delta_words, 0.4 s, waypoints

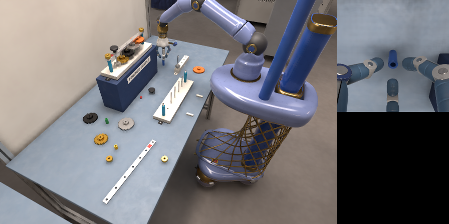R -39 754 1287, 0 100 0, -81 0 -58, 31, tips 0 -23 146, 20 12 146, -21 11 146. Base. Camera 822, 0 71 70, 100 0 0

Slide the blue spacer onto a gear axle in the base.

R down 28 close 2t500501500i500499500m501500500 B500500500
